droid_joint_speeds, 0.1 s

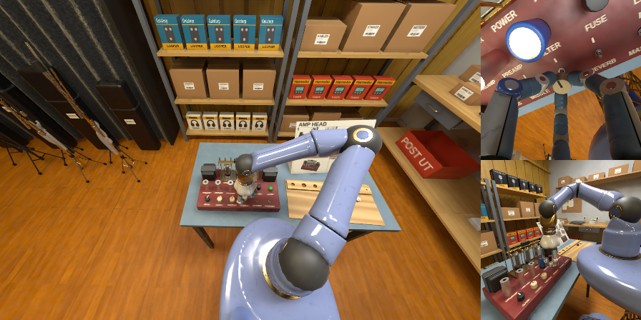R joints 40 64 82 137 -78 66 -116, 339 131 104, 1 -1 -100, -87 -49 0, 18, tips 0 -15 146, 15 9 146, -17 10 146. Torso joints 598. Base. Head 0 52. Camera 15 151 795, 61 0 -79, 0 -100 0

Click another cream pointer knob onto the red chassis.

[-0.03, 0.04, -0.07, -0.01, -0.03, -0.02, -0.04, 0.97, 0.000, 0.000, 0.000, 0.000, 0.000, 0.000, 0.000, 0.000, 0.000, 0.000, 0.000, 0.000, 0.00, 0.00, 0.00]
